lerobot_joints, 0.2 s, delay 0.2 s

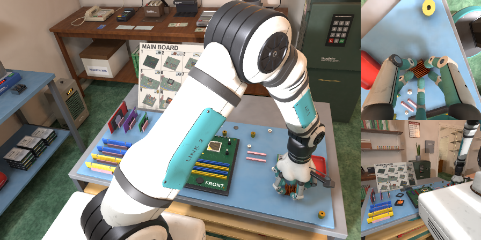R joints 38 41 108 0 30 -130, 458 -309 28, 0 0 -100, -4 100 0, 37, tips 0 -27 146, 24 -8 145, 15 21 146, -15 21 145, -25 -8 146. Torso joints 751. Base. Camera -115 -197 792, 70 28 -65, 29 -95 -10
{"j1.pos": 37.9, "j2.pos": 41.2, "j3.pos": 108.1, "j4.pos": 0.3, "j5.pos": 30.4, "j6.pos": -130.3, "grip.pos": 23, "thumb_x.pos": 0.0, "thumb_y.pos": -27.5, "thumb_z.pos": 145.8, "index_x.pos": 23.9, "index_y.pos": -7.8, "index_z.pos": 145.3, "middle_x.pos": 14.6, "middle_y.pos": 20.9, "middle_z.pos": 145.5, "ring_x.pos": -14.9, "ring_y.pos": 21.2, "ring_z.pos": 144.9, "little_x.pos": -24.7, "little_y.pos": -7.9, "little_z.pos": 145.6, "t1.pos": 751.3, "forward.pos": 0.0, "left.pos": 0.0, "turn_left.pos": 0.0}

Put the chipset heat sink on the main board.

{"j1.pos": 38.0, "j2.pos": 40.1, "j3.pos": 108.4, "j4.pos": 0.3, "j5.pos": 31.1, "j6.pos": -130.3, "grip.pos": 8, "thumb_x.pos": 0.0, "thumb_y.pos": -19.3, "thumb_z.pos": 142.3, "index_x.pos": 13.9, "index_y.pos": -4.8, "index_z.pos": 140.3, "middle_x.pos": 10.3, "middle_y.pos": 12.7, "middle_z.pos": 141.3, "ring_x.pos": -11.5, "ring_y.pos": 13.7, "ring_z.pos": 141.6, "little_x.pos": -13.9, "little_y.pos": -5.3, "little_z.pos": 141.2, "t1.pos": 751.4, "forward.pos": 0.0, "left.pos": 0.0, "turn_left.pos": 0.0}
